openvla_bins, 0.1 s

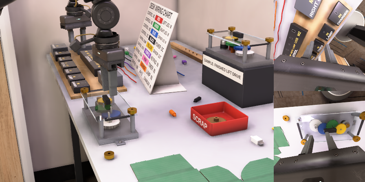R -76 -6 1016, 3 94 35, -47 -30 83, 38. L -229 -176 1417, 4 94 34, -81 23 -55, 35. Base. Camera 1272, -3 -94 -35

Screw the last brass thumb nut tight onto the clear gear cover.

129 132 119 128 105 119 87 128 128 128 128 128 128 81 128 128 128
